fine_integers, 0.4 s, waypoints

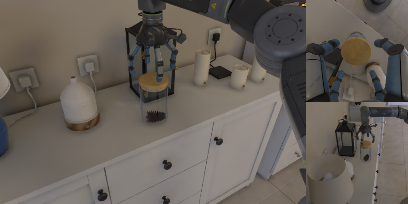R 620 -5 220, 0 0 -100, 22 97 0, 116, tips 0 -66 146, 65 0 147, 0 66 147, -66 0 147. Camera 19 329 563, 72 -40 -57, -49 -87 -1
62027,-482,21974,3521,31204,67,11554,0,-6592,14631,6532,29,14670,-11,6563,14687,-6592,31,14656

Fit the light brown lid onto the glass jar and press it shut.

62061,-509,26888,3525,31212,60,11643,0,-6612,14628,6572,29,14666,-11,6648,14679,-6653,31,14647
